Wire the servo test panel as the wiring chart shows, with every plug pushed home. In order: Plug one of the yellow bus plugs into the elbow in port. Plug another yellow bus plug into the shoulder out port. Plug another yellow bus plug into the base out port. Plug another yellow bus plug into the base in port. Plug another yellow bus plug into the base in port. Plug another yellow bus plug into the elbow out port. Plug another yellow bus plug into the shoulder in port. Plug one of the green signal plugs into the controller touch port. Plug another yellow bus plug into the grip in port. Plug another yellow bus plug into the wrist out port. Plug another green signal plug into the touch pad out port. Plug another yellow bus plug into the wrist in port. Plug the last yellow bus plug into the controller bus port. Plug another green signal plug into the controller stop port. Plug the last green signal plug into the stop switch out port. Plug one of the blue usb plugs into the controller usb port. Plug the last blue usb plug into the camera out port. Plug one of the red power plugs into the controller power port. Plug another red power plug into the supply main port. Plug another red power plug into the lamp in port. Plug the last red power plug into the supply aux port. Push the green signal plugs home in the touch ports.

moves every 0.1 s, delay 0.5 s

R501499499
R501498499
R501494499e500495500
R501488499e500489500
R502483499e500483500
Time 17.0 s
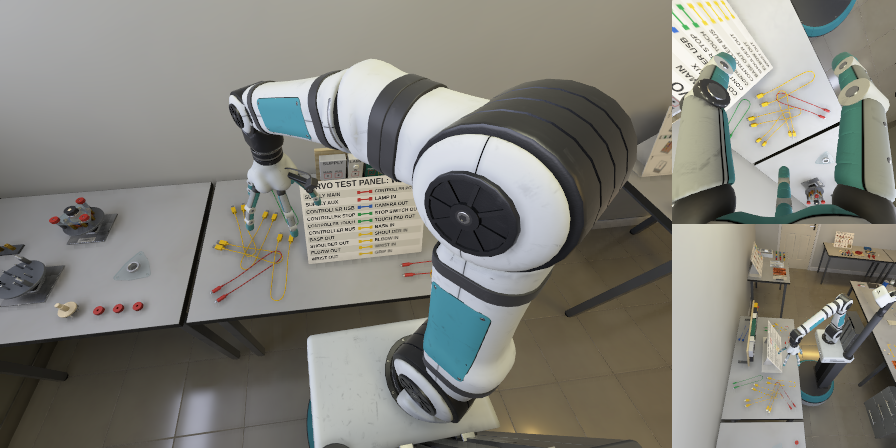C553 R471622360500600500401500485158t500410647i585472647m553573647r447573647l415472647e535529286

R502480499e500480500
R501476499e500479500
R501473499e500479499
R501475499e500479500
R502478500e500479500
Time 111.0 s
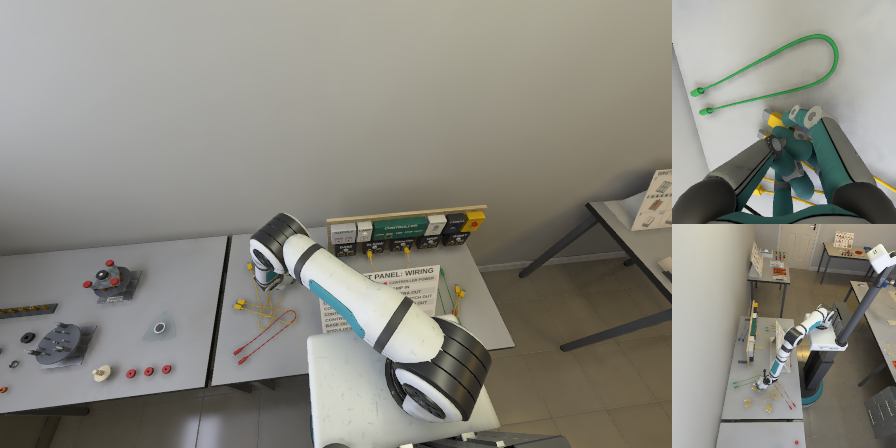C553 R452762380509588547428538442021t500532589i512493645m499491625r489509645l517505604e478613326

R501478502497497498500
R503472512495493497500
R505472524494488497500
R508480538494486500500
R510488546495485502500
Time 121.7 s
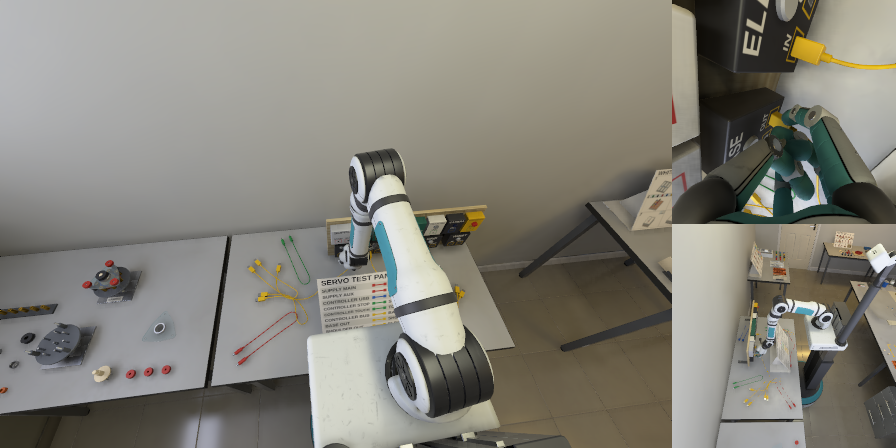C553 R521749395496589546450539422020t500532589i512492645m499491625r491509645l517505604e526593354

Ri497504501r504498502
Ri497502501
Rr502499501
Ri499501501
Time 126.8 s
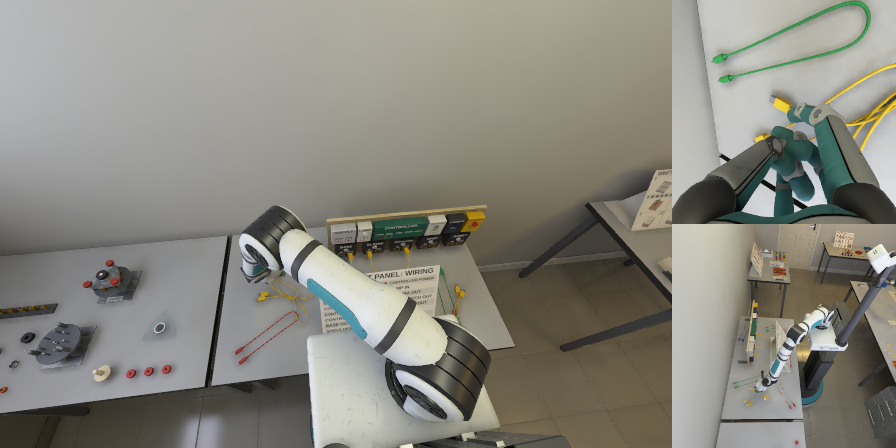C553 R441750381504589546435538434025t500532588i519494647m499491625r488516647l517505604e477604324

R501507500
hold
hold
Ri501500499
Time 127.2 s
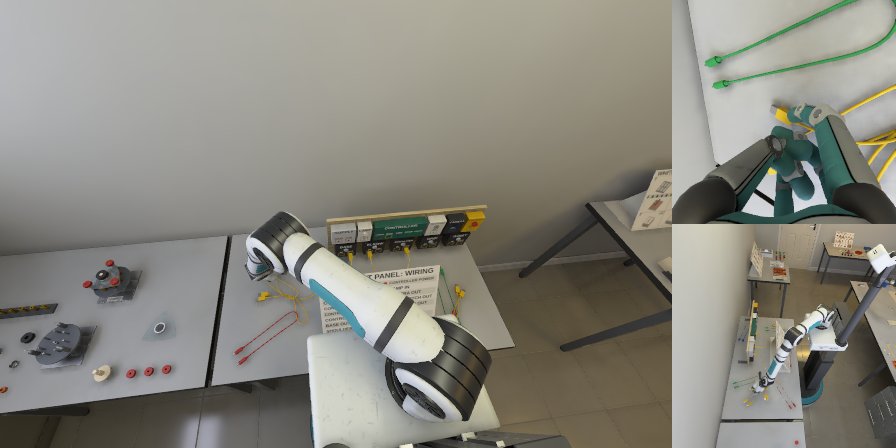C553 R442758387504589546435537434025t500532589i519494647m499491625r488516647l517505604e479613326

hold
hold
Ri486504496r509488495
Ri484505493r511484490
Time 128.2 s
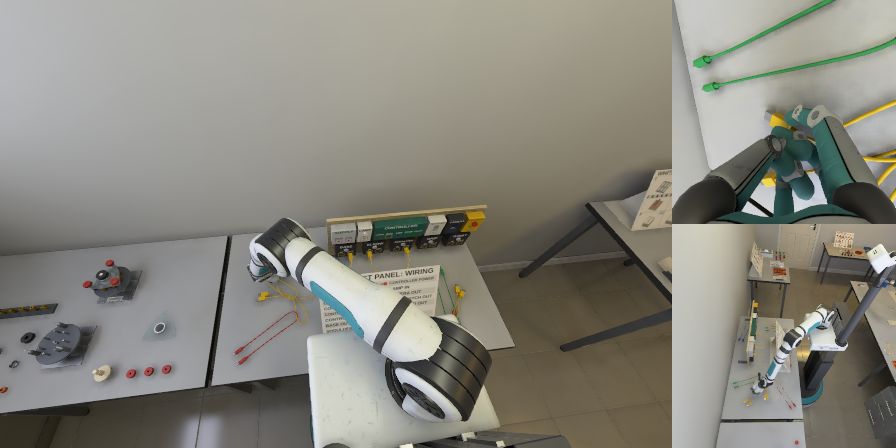C553 R442762388504589546435537434021t500532589i514494645m499491625r491511645l517505604e479618327

hold
R501490499498496499500
R500480498496490498500
R496473496495481498500
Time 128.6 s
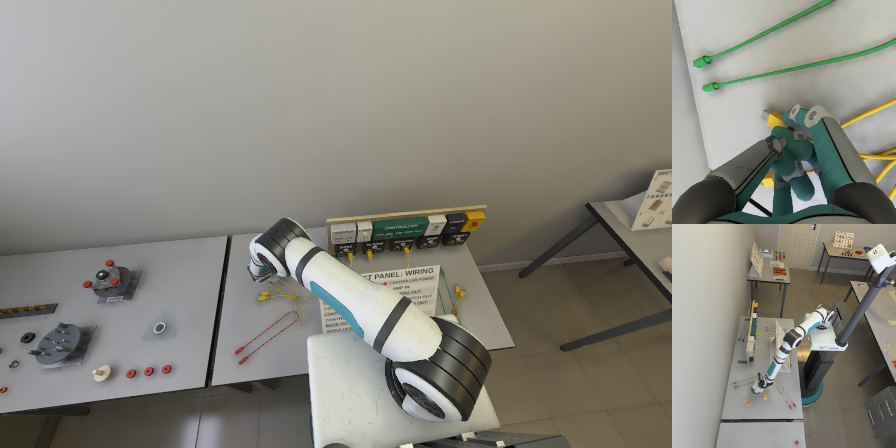C553 R442762388504589546435537434020t500532588i513493645m499491625r490508644l517505604e479618327

R492473491494472498500
R487479486494469499500
R483487482495469500500
R483493482497473501500
R485496485499477501500
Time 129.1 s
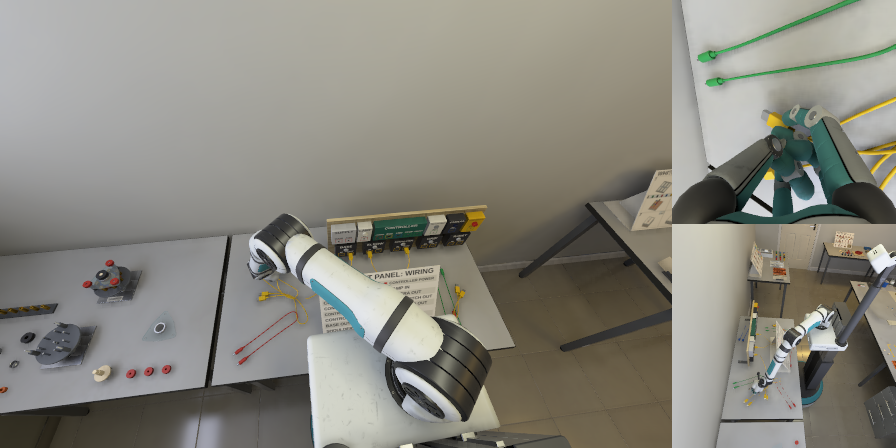C553 R442759387502590544440537428020t500532589i513493645m499491625r490508644l517505604e480613327

R489499487499482501500
R491500488499485502500
R494500491500489502500
R496500493500492501500
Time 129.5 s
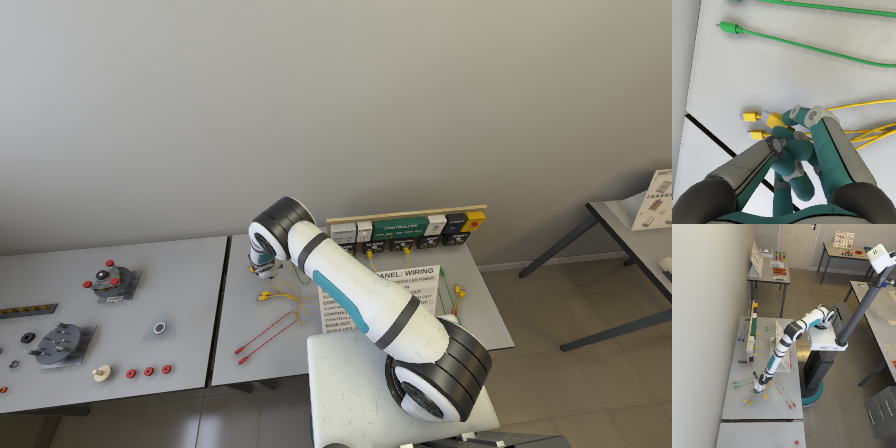C553 R435750382487593534478531407020t500532588i513493645m499491625r490508644l517505604e481602328

R497500493500493501500
R498501493500493501500
R499501495
hold
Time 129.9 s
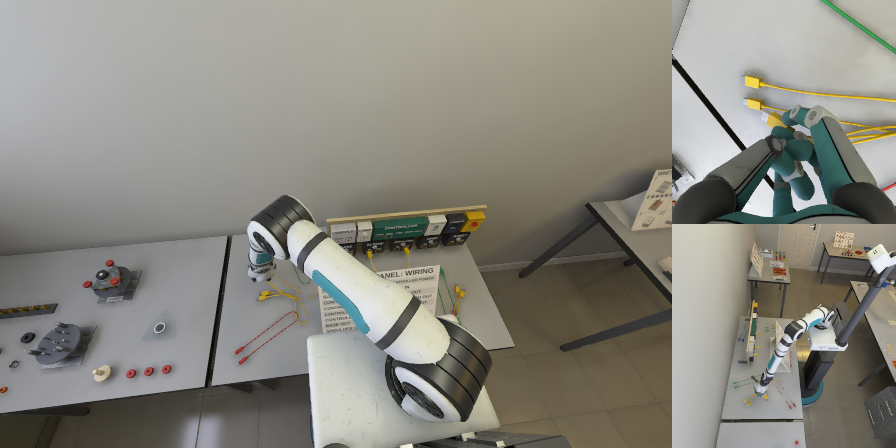C553 R429750376476593527505529405020t500532589i513493645m499491625r490508644l517505604e481601328

hold
hold
hold
hold
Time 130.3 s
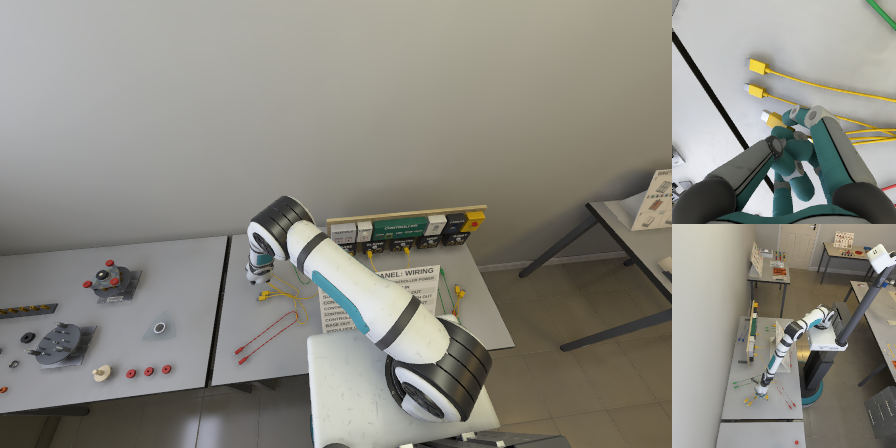C553 R426750374472593525516530406020t500532588i513493645m499491625r490508644l517505604e481602328

hold
R502498498
R502499498500499500500
R502499498
R502499498500500500500
hold
R501499498500499500500
R499498496501495501500
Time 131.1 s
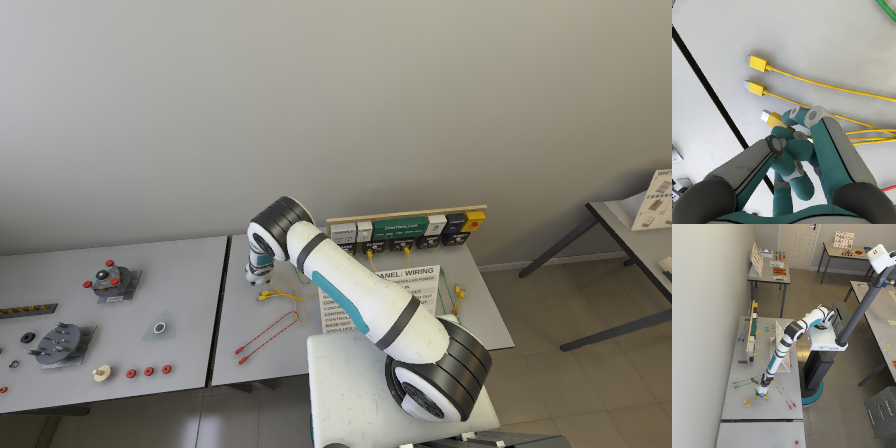C553 R426750373471593524517530406020t500532588i513493645m499491625r490508644l517505604e481602327

R496499493501490502500
R493505491502485503500
R492513489503481504500
R494519492503483505500
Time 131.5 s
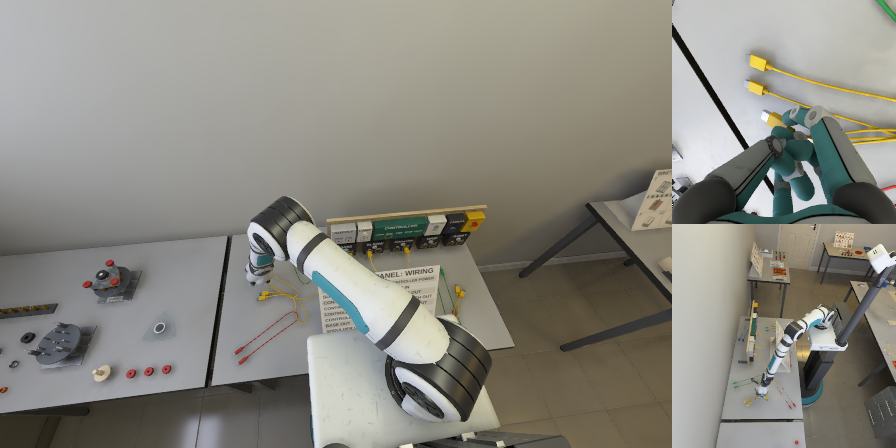C553 R426750373471593524517530406020t500532588i513493645m499491625r490508644l517505604e481602327

R497522497503487505500
R500519499502493503500
R501513499
R501506499
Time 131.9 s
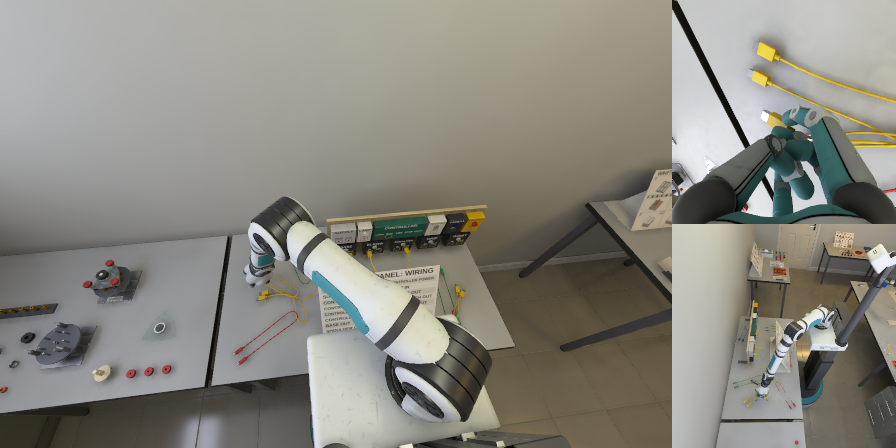C553 R423751371466592521530532410020t500532589i513493645m499491625r490508644l517505604e481603328

hold
hold
hold
hold
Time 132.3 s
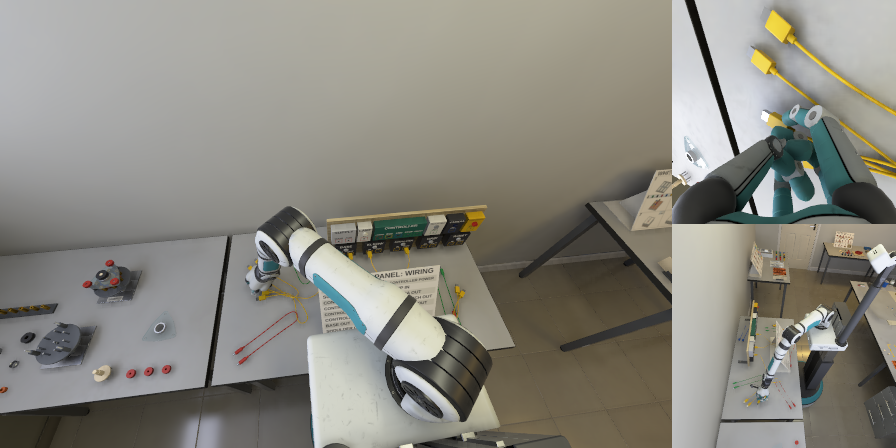C553 R421760369457589517545537419020t500532588i513493645m499491625r490508644l517505604e481612329

hold
hold
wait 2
R501498500i509497500r494508500
Ri510497500
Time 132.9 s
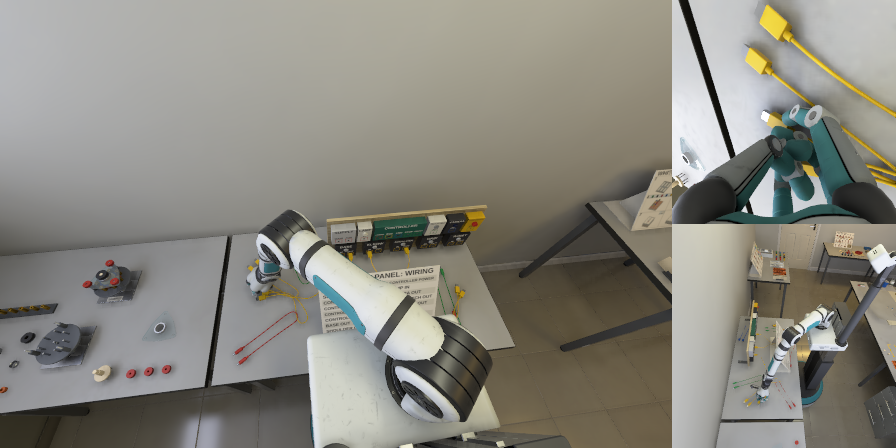C553 R421762369457589517545537419020t500532588i513493645m499491625r490508644l517505604e481614330

R501499499i510497500r494508500
Ri507498500r494509500
Ri501501501r500503501
Ri498503501r503501502
Ri497503502r504498502
Rr503498502
hold
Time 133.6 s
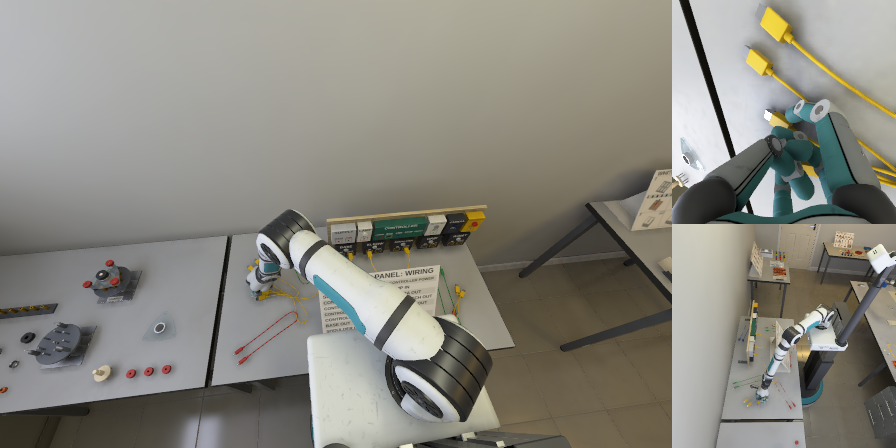C553 R421762369457589517545537419025t500532589i520490645m499491625r485515644l517505604e481614330

Ri499501500
hold
Rr501500500
R501497499
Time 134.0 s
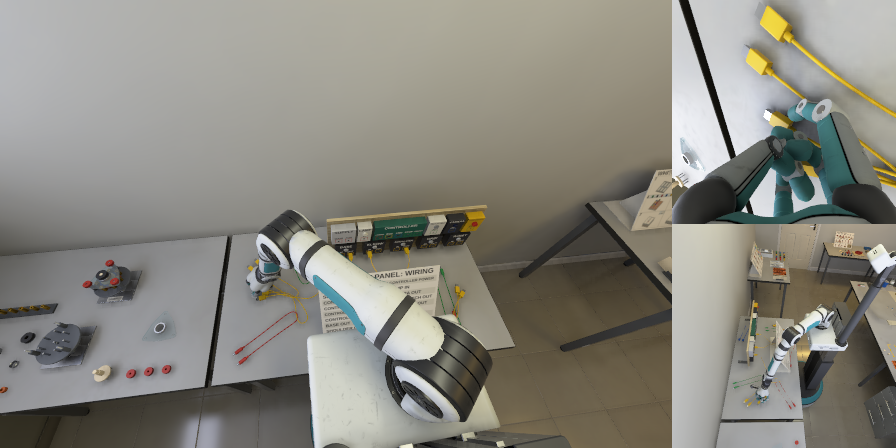C553 R421762369457589517545537419027t500532588i521492646m499491625r486518645l517505604e481614330

R501491499
R502482500
R503473505501502500500
R505469513501505500500
R509472525501510500500
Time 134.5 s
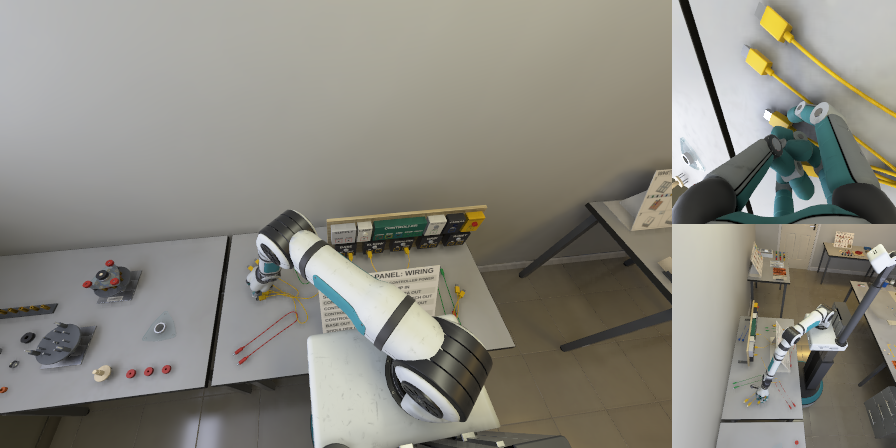C553 R421762369457589517545537419026t500532589i520493646m499491625r488517647l517505604e481614330

R511479535501515501500
R511488537501516501500
R508496533500515501500
R504505522500512500500
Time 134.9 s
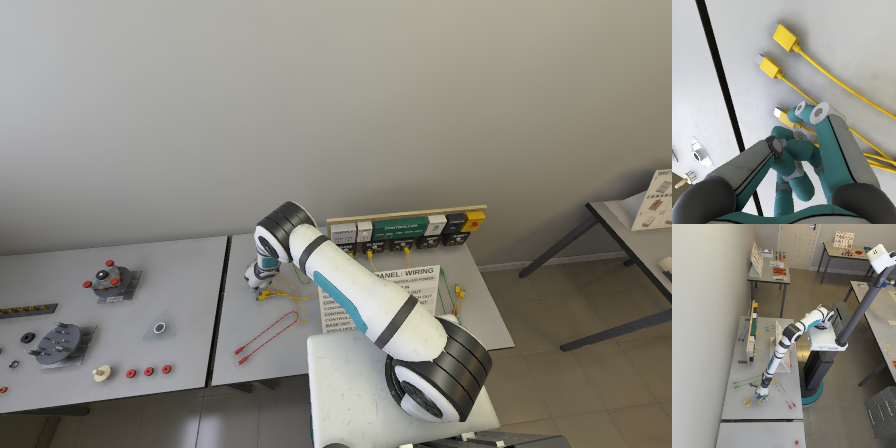C553 R421754372457588519543538418025t500532588i520493646m499491625r488517647l517505604e482608330

R500510512500508500500
R499507504500504501500
hold
R501499499
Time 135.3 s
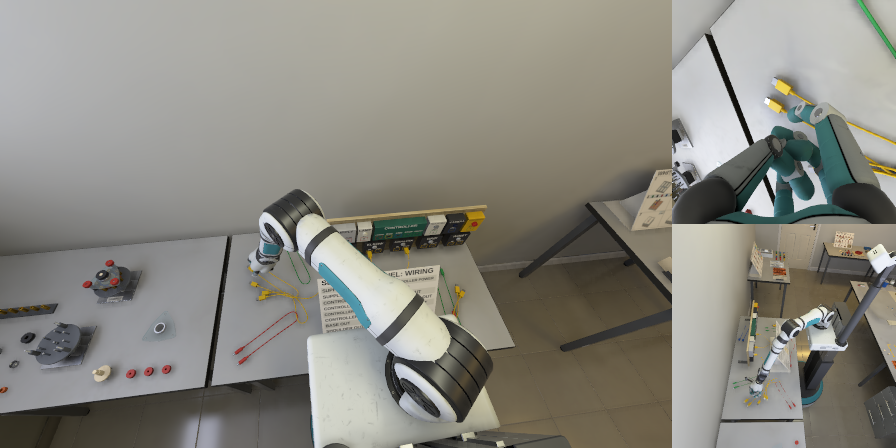C553 R425746386461588528524539411026t500532589i520493646m499491625r488517647l517505604e485602333

hold
hold
hold
R500500500
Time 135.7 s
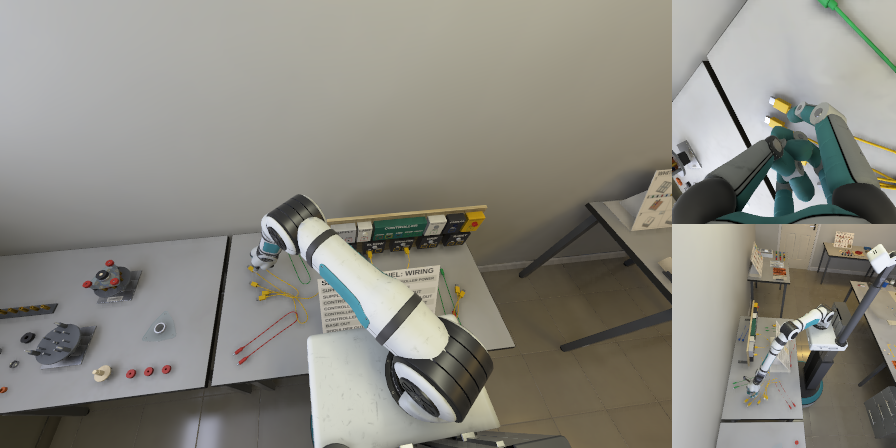C553 R425750392464588531515539409025t500532588i520493646m499491625r488517647l517505604e486607334

R499501501
R497503501
R496505502500499500500
R495507503
R494509504
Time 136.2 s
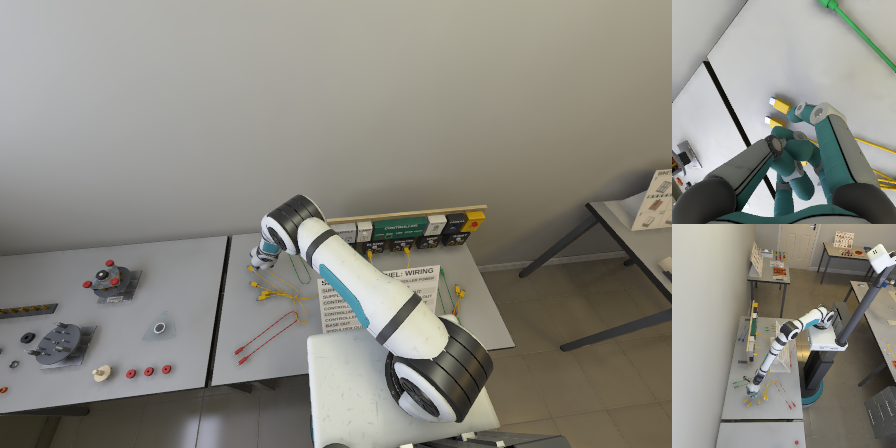C553 R425750392464588531515539409026t500532589i520493646m499491625r488517647l517505604e486608334

R494510504500499500500
R496511503
R497511502
R498511501
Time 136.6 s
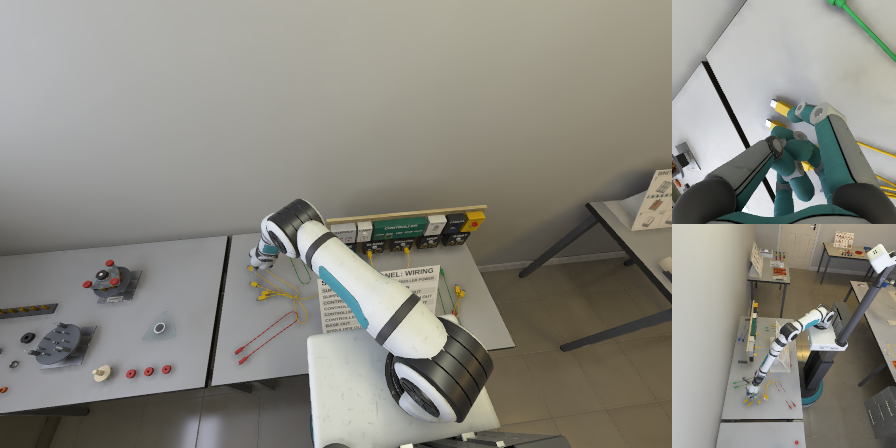C553 R423752393464588532515539409025t500532588i520493646m499491625r488517647l517505604e486611334

R499507501
R501506500498500499500
R502504499
R502503499498500498500
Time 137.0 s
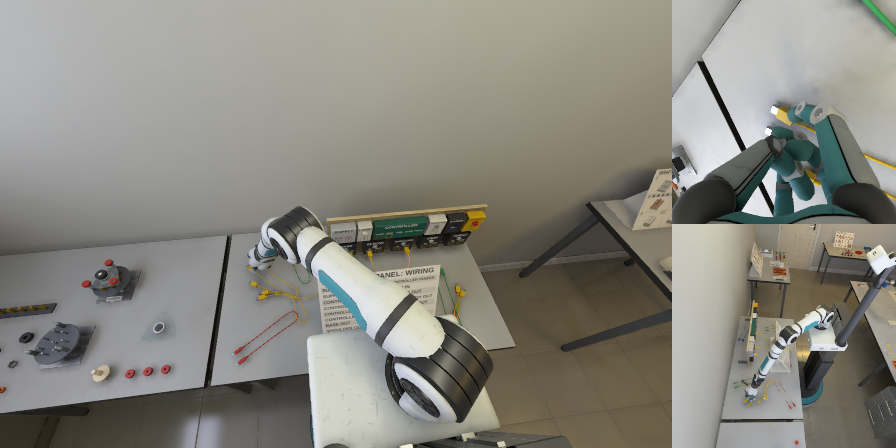C553 R421755395463587532516540410026t500532588i520493646m499491625r488517647l517505604e485615334

hold
hold
hold
R502499498
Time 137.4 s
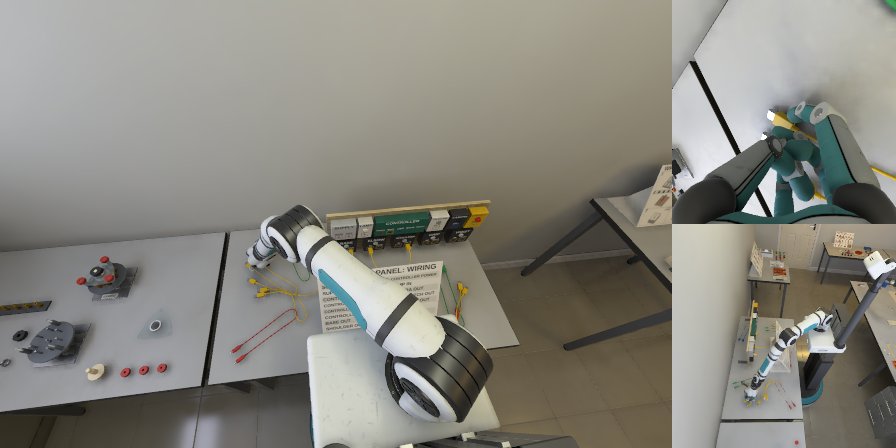C553 R420754395463587532515540410025t500532588i520493646m499491625r488517647l517505604e485615334

hold
hold
hold
hold
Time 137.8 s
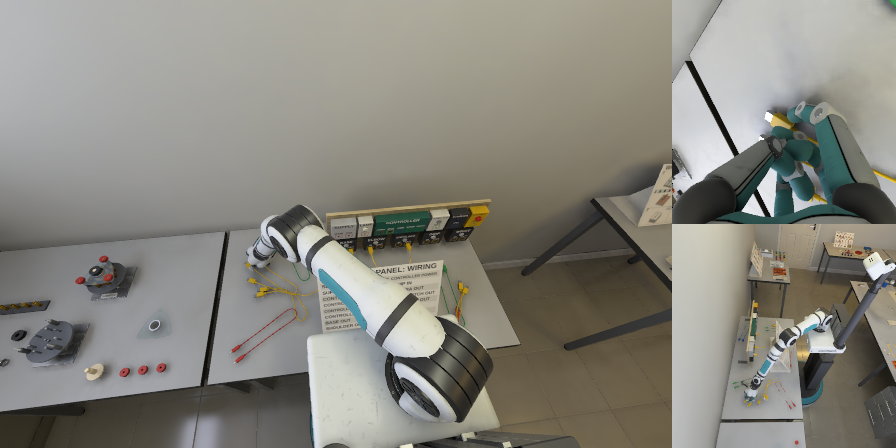C553 R420753395463588531516539409025t500532588i520493646m499491625r488517647l517505604e485615334

hold
hold
hold
R503499498
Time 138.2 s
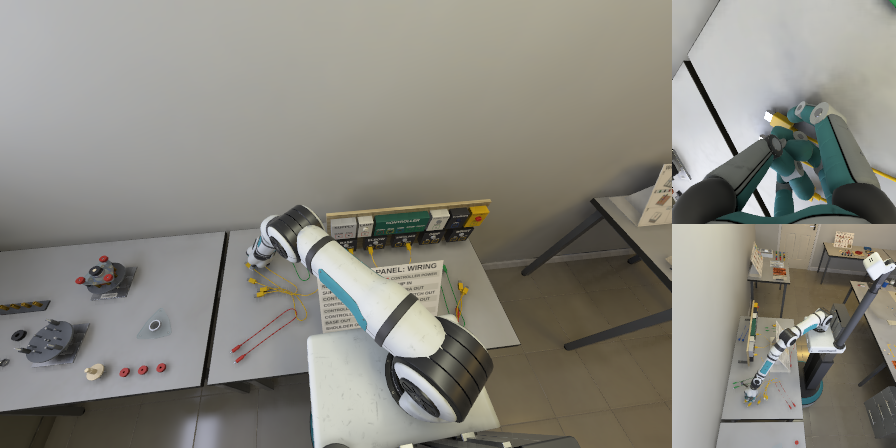C553 R420754395464588531516538409025t500532588i520493646m499491625r488517647l517505604e485615334

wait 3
Ri488504497r508488496
Ri484506492r510486492
Ri483506492r510486491
Ri481507488r513485487
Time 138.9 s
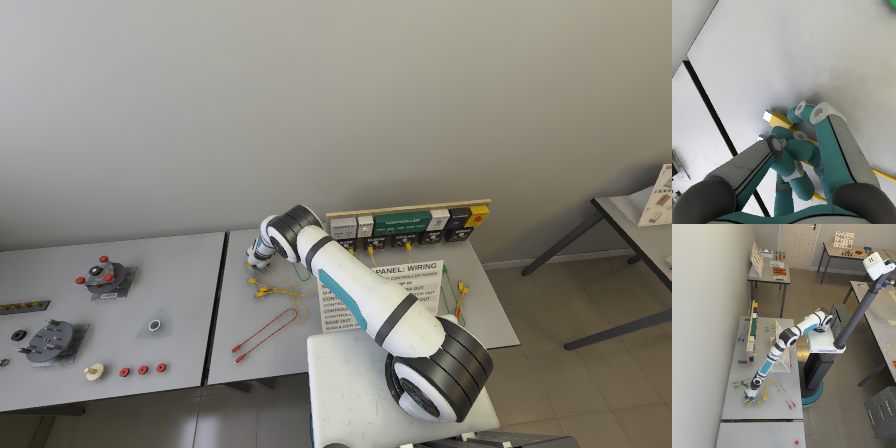C553 R420754395464588531516538409025t500532588i520493646m499491625r488517646l517505604e485615334

Ri482508487
Ri483509488
Ri484510488r515488488
hold
hold
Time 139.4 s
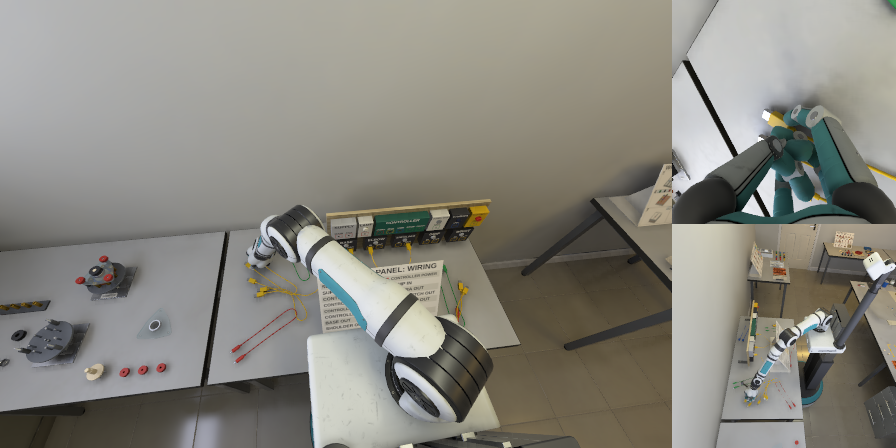C553 R420754395464588531516538409021t500532588i514494645m499491625r490510645l517505604e485615334

R502493498500501501500
R503487498500502501500
R503481498501505501500
R503477497501508502500
R505476495501509502500
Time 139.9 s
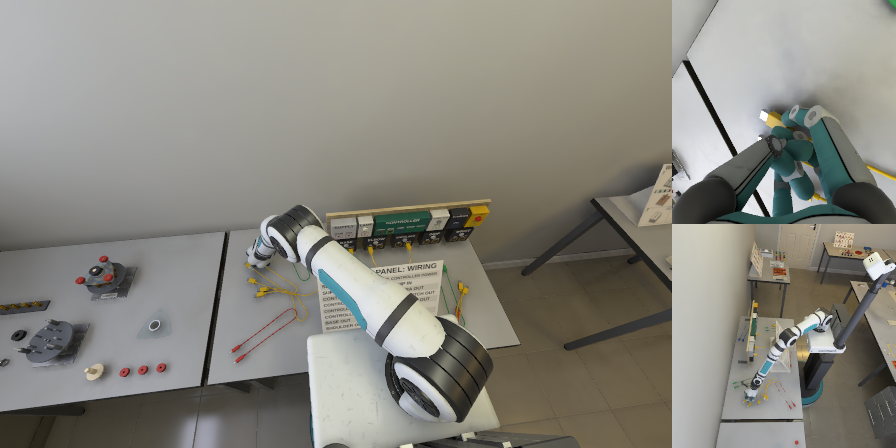C553 R420754395464588531516538409021t500532589i512493645m499491625r489508644l517505604e485615334

R507478493501509501500
R507479492501509502500
R507479492501509502500
R511473489502512501500
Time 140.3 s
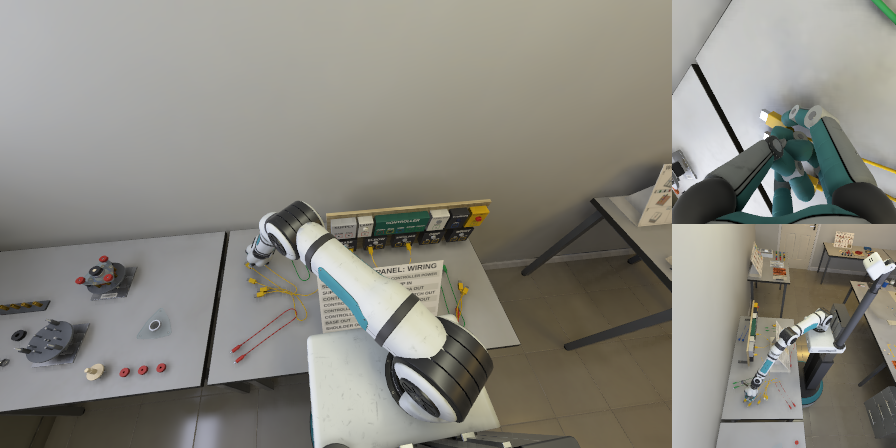C553 R420749395464588532512539409021t500532588i512493645m499491625r489508644l517505604e485611333

R516465484502516501500
R519462479502517500500
R521463476502516499500
R522464475502514499500
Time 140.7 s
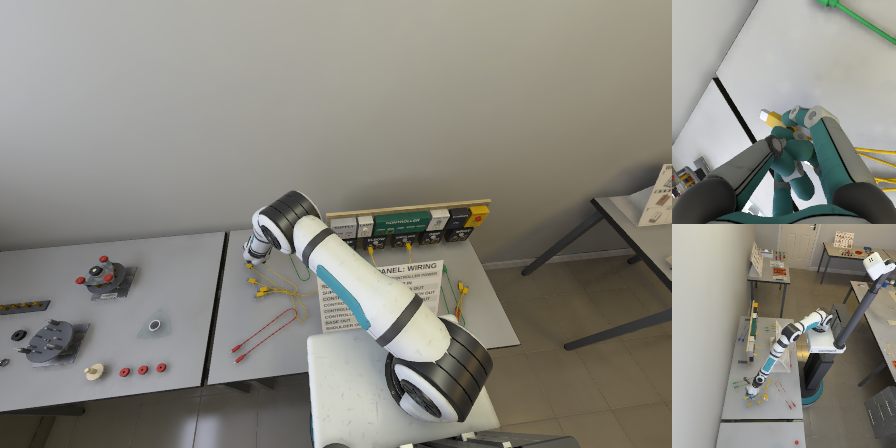C553 R421739394467586538498540408021t500532588i512493645m499491625r489508644l517505604e484600331

R523464475502513499500
R523464475503512499500
R523463474504512498500
R522463474504511498500
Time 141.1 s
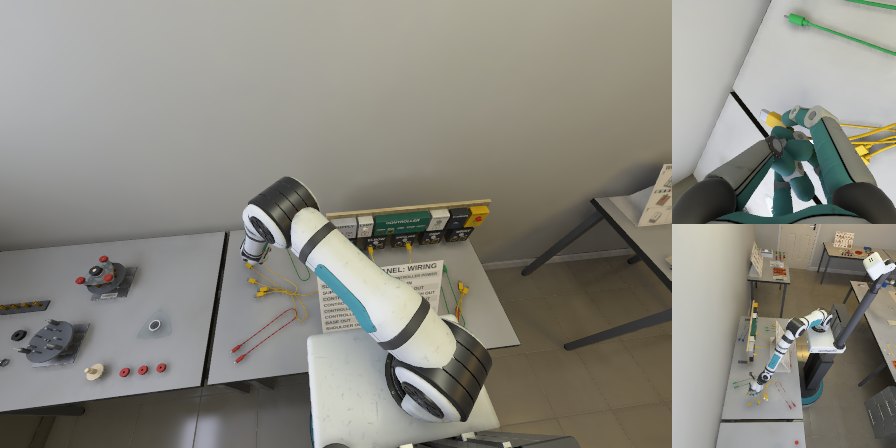C553 R427726388475585547478542412021t500532587i512493645m499491625r490508644l517505604e484585324

R521463474504510498500
R520463474504508498500
R518463473504507499500
R516462473505506499500
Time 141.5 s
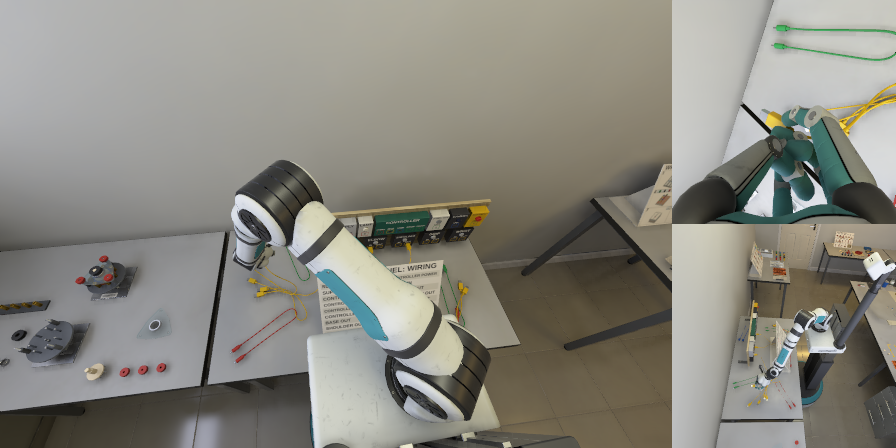C553 R436710378485583554462546420021t500532588i512493645m499491625r489508644l517505604e487569315

R513461472505505499500
R509460471505504500500
R507460471505503501500
R504460470505502501500
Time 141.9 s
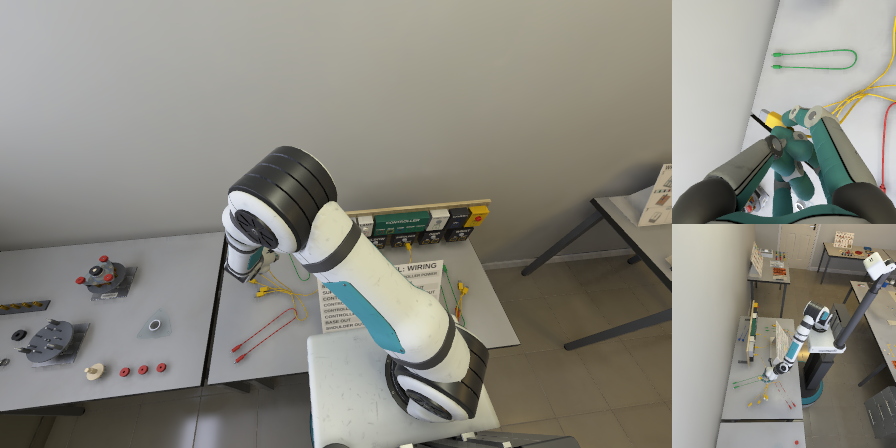C553 R445694367495579561452551429021t500532588i512493645m499491625r490508644l517505604e492555304

R502461469505501502500
R499463468505499502500
R497464466505498502500
R495468463504497502500
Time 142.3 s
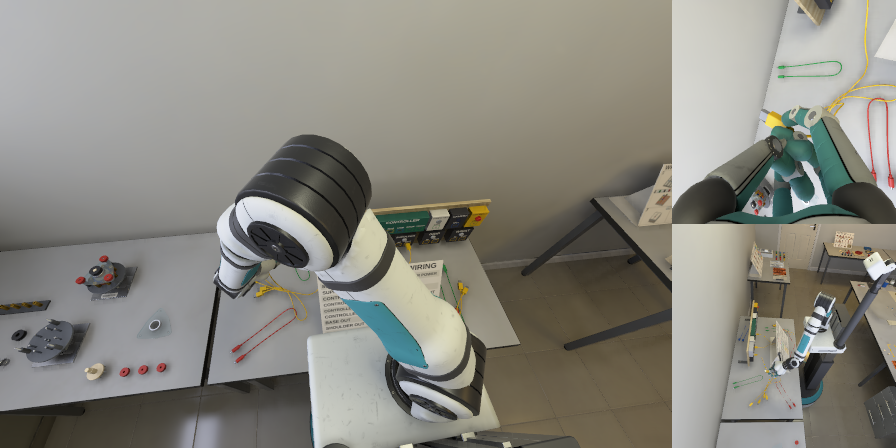C553 R451677356500575567447556437021t500532588i512493645m499491625r489508644l517505604e501543292

R494471461503496501500
R493475459502494501500
R491479457501493501500
R491483458501494500500
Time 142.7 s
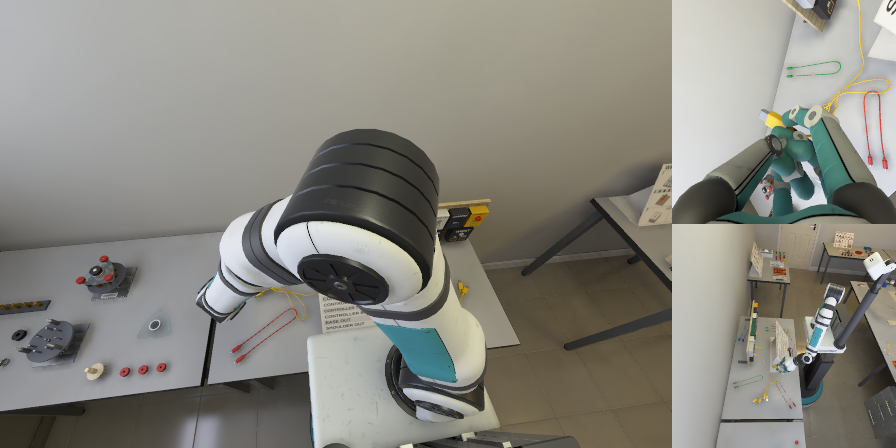C553 R451660342498569572444559442021t500532589i512493645m499491625r489508644l517505604e512535281

R490486459501494499500
R490489465500495499500
R493492473500497500500
R497495485
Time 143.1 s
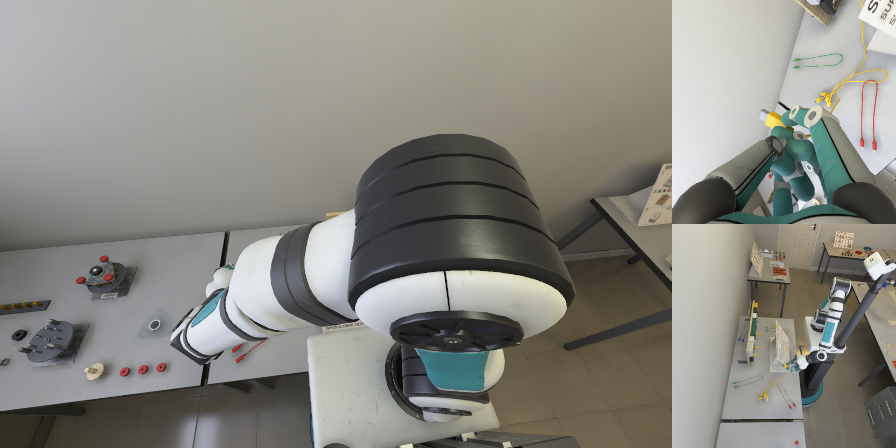C553 R448647326491565575447561441021t500532588i512493645m499491625r489508644l517505604e522531273

hold
hold
hold
hold
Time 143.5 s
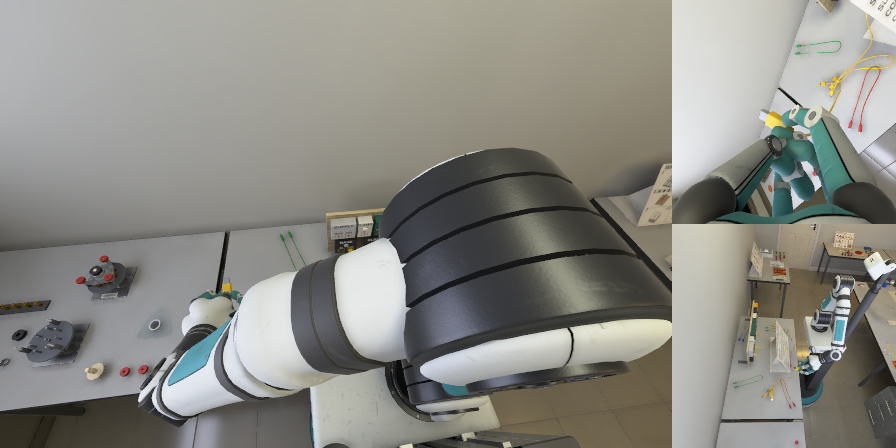C553 R443641308485564575452562438021t500532589i512493645m499491625r490508644l517505604e526530269

hold
hold
hold
R500500502
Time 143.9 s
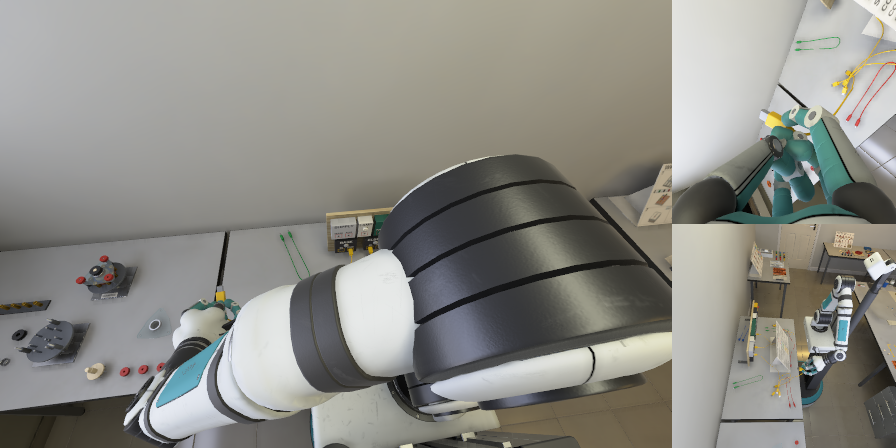C553 R442640304484564575453562437021t500532588i512493645m499491625r490508644l517505604e526530268

hold
hold
hold
hold
R492502504499500500500e485496499
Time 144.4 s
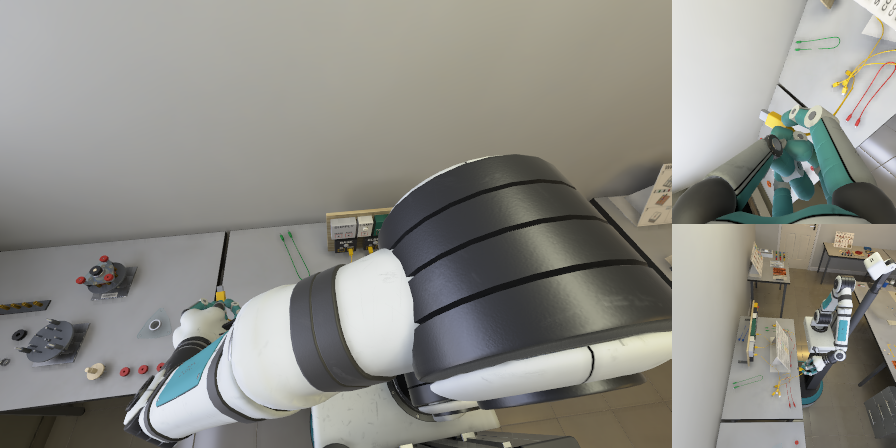C553 R442640304484564575453562437021t500532589i512493645m499491625r490508644l517505604e526530268

R482505508
R473508510498499499500
R468510512497499498500
R466509513497498499500
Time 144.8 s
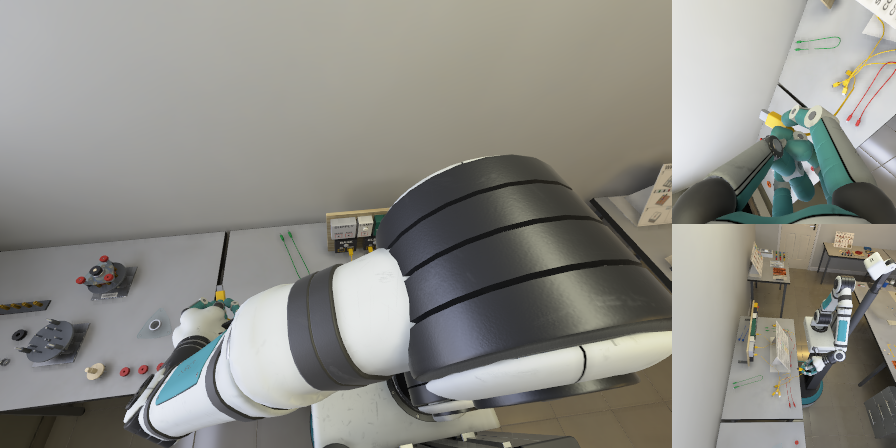C553 R442640305484564575453562437021t500532588i512493645m499491625r490508644l517505604e526530268

R466510514497498500500
R467512513497497501500
R467513513497497501500
R467514513497497501500
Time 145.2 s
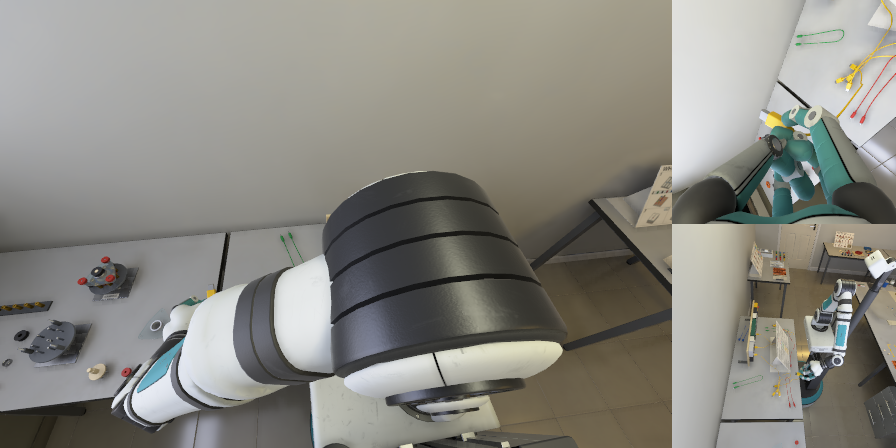C553 R433645308485566574454561436021t500532589i512493645m499491625r490508644l517505604e517532269

R468516512497496501500
R469518512497496501500
R471520512497496502500
R474524511497496501500
